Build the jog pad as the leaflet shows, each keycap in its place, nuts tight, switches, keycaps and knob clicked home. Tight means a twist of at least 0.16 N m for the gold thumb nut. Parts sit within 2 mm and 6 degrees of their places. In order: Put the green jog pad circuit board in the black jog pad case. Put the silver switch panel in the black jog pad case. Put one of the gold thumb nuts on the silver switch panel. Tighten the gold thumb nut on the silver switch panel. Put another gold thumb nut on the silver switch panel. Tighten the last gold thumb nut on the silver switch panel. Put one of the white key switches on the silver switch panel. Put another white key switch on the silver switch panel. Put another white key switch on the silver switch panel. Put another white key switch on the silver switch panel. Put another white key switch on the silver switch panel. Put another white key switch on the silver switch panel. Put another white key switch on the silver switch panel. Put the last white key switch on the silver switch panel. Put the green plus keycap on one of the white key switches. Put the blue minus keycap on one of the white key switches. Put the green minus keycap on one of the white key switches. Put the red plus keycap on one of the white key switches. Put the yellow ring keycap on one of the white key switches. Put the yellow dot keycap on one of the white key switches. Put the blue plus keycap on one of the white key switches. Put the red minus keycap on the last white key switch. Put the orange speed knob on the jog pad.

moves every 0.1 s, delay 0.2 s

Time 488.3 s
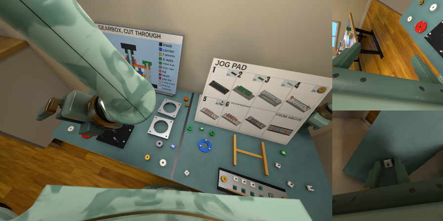C556 R661634311499600500419500441028e633545253 L440567285415553507553583518110e448477282

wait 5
R499499500500500500472
hold
hold
hold
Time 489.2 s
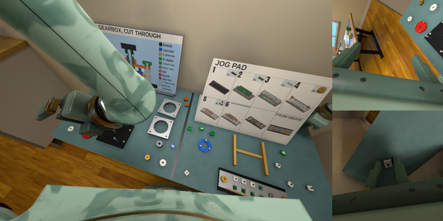C556 R661634311499600500419500441015e633545253 L440567285415553507553583518110e448477282

R500494499
R500484499
R496473494500497500500
R489466485500491500500
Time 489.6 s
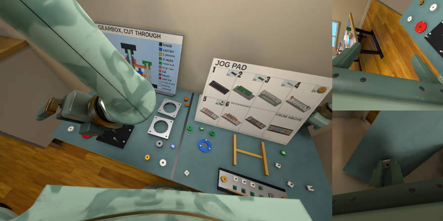C556 R661632311500600500419500441014e633545252 L440567285415553507553583518110e448477282

R481468474500486500500
R474475465499484500500
R469482460499483500500
R466486458499483501500
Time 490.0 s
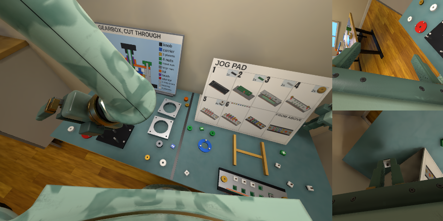C556 R655619304500600501428501430014e637539240 L440567285415553507553583518110e448477282

R461488462500483501500
R455488470500483501500
R451488484499483500500
R449488499499483500500
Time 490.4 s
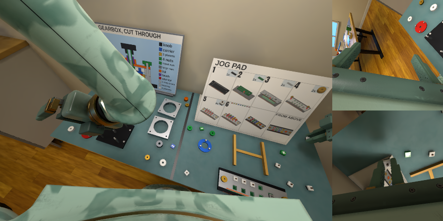C556 R640614288500600501447501415014e638538220 L440567285415553507553583518110e448477282

R449488512499483501500
R451489522499483501500
R454490528499484501500
R456490532500484500500
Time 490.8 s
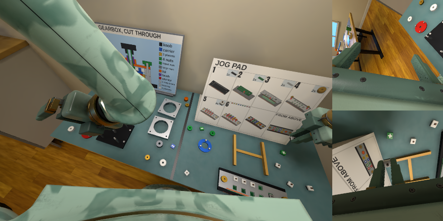C556 R619608289500600500469500405014e638537219 L440567285415553507553583518110e448477282

R463491530500485500500e496495544
R472493523500489500500
R483495514501493501500
hold
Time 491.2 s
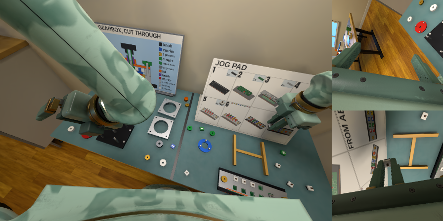C556 R603605302500600499491499400014e637537238 L440567285415553507553583518110e448477282

hold
hold
hold
B497501496
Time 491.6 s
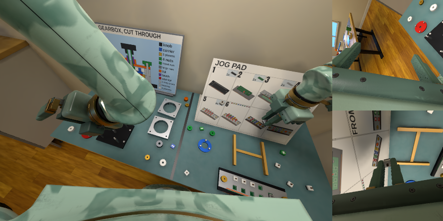C556 R600604304499600500495500400014e636536243 L440567285415553507553583518110e448477282

B487506486
B474513472
B462520459
B454525450
B451527447
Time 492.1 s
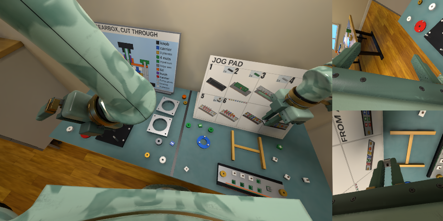C556 R599605304499600499495499400014e636536242 L440567284415553507553583518110e448476281

B452526448
B458522454
B467517464
B480510479
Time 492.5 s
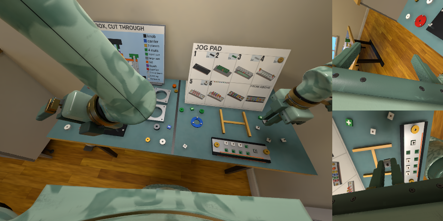C556 R600604304499600500495500400014e637536243 L440567285415553507553583518110e448477282

hold
R500501503
hold
hold
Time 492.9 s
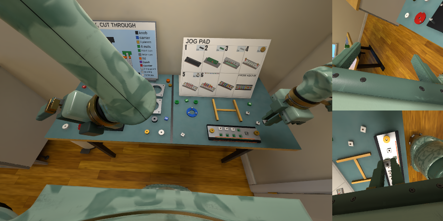C556 R600604304499600500495500400014e637536243 L440567285415553507553583518110e448477282

hold
hold
hold
R495508501
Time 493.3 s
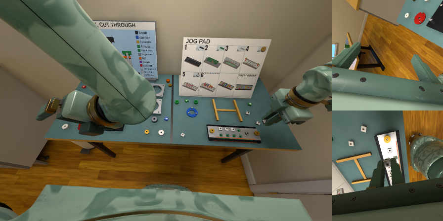C556 R600604304499600500495500400014e637536243 L440567285415553507553583518110e448477282

R488517502
R483526504
R481531506
R483531505
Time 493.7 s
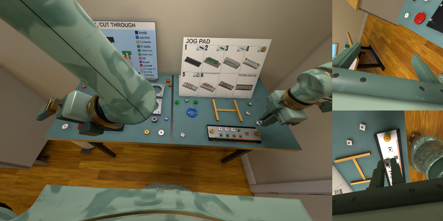C556 R597608305499600500495500400014e636536245 L440567285415553507553583518110e448477282

R487527503
R490521502
R493515502500500499500
R494511501
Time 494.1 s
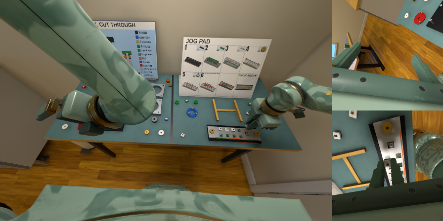C556 R590621307499600500495500400014e633541253 L440567285415553507553583518110e448477282

R495509500
R497505500
hold
hold
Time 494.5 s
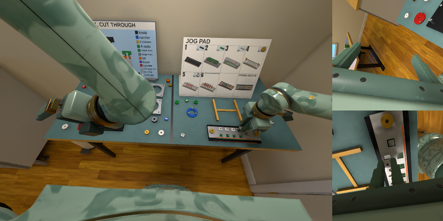C556 R588626307500600500496500400014e631543257 L440567285415553507553583518110e448477282

R503504499500501501500
R505508499500502501500
R503508499
R499506500
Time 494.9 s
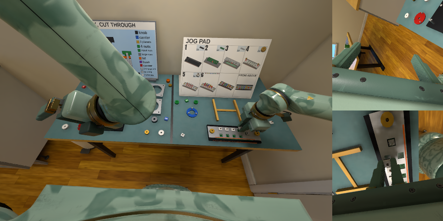C556 R588627307500600500495500400014e631544257 L440567285415553507553583518110e448477282

R498505500
R500504500
hold
hold
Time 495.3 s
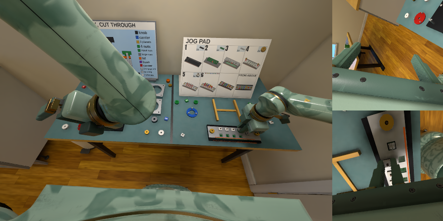C556 R589630308500600500494500400014e631545257 L440567285415553507553583518110e448477282

R501499499
R502495499
R503491499
R503491498
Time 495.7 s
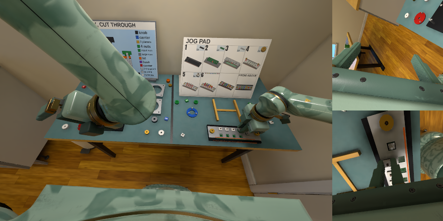C556 R589630307499600500494500400014e631544257 L440567285415553507553583518110e448477282

R501496499
R499501500
hold
hold
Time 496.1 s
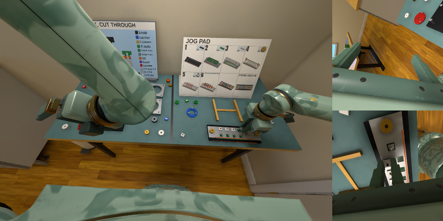C556 R590627307499600500494500400014e632543255 L440567285415553507553583518110e448477282

hold
hold
R498503501
R496505501501500499500
R496506501
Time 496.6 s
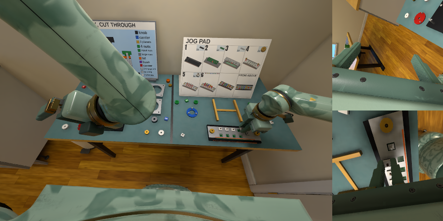C556 R589628307499600500494500400014e632544255 L440567285415553507553583518110e448477282

R497506500e498499505
R499505499
R500504500
hold
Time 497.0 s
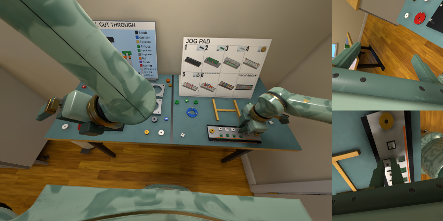C556 R588630307500600500494500400014e631544257 L440567285415553507553583518110e448477282

R500502500
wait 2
R500505500
R500507500
R500509500
R500512500
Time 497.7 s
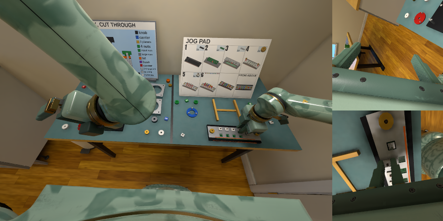C556 R588631308500600501494501400014e631544258 L440567285415553507553583518110e448477282

hold
hold
R500506500
R500502500
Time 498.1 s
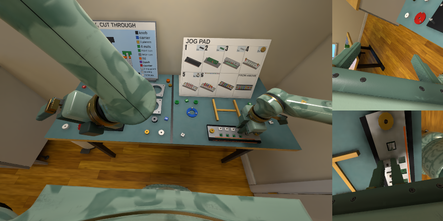C556 R588632308501600501494501400015e631545259 L440567285415553507553583518110e448477282

R500500500
R499497500
hold
hold
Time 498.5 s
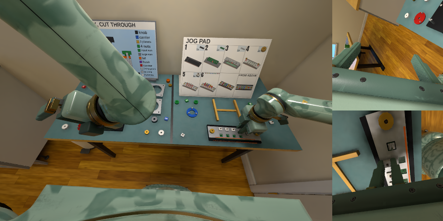C556 R588631307500600500494500400014e631544258 L440567285415553507553583518110e448477282

hold
R499497501500500500510
R499497500500500500506
R500497500
hold
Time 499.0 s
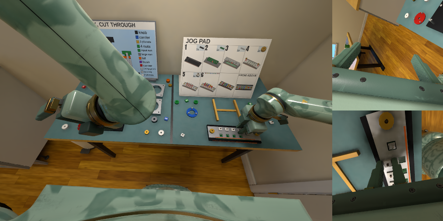C556 R588631308500600500494500400025e631544258 L440567285415553507553583518110e448476282

hold
hold
hold
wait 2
R500500499
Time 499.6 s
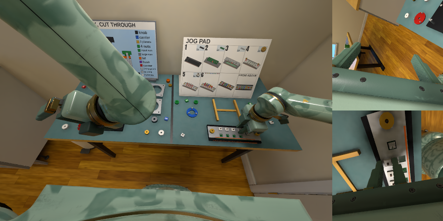C556 R588631307500600500494500400020e631544258 L440567285415553507553583518110e448477282

hold
R499500499
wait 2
R500488499
R502476500
R513474504500503500500
R526479509500507500500
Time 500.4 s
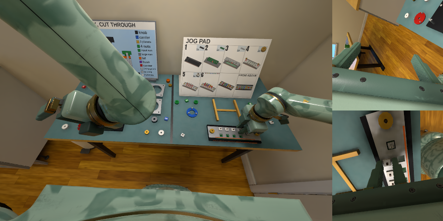C556 R588629307500600500494500400020e631544257 L440567285415553507553583518110e448477282

R537487513500509501500
R542494515500509501500
R544498516500509500500
R542500516500509499500
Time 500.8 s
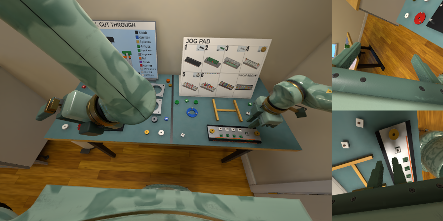C556 R598620311500600500486500401020e633540252 L440567285415553507553583518110e448477282

R534503512500507499500
R523504508500505500500
R512502504500503500500
hold
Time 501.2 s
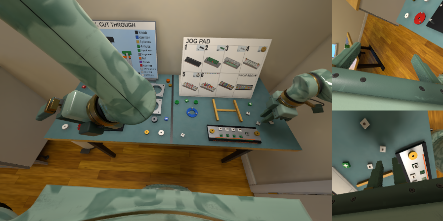C556 R615620317500600500474500403020e634540251 L440567285415553507553583518110e448477282

hold
hold
hold
R500505500500505500508
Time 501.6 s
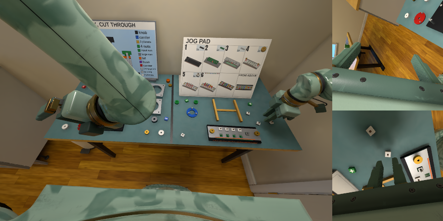C556 R618621318499600500471500404020e634541251 L440567285415553507553583518110e448477282

R499510500500511500500
R499513499500513500500e498501505
R500513499500513499500e498501505
R500514500500512500500
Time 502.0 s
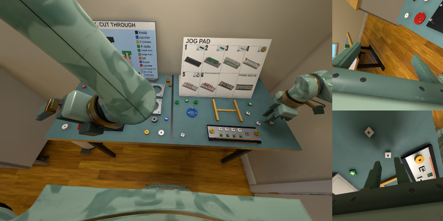C556 R618623318500600500464500407028e633542252 L440567285415553507553583518110e448477282

R499517499500510500500
R500517500501506500500
R500514500
R500508500500500500500
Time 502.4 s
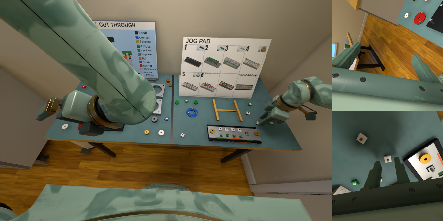C556 R617630318500600500449500414028e632543254 L440567285415553507553583518110e448477282

hold
hold
hold
hold
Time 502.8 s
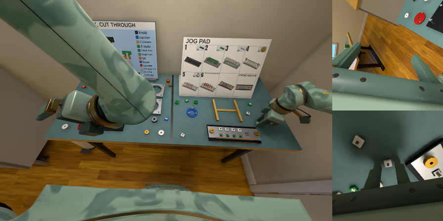C556 R618634318500600500447500415028e632545255 L440567285415553507553583518110e448477282

R500499499500500500472
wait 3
R500498500
R500489500
R497479499500499500500
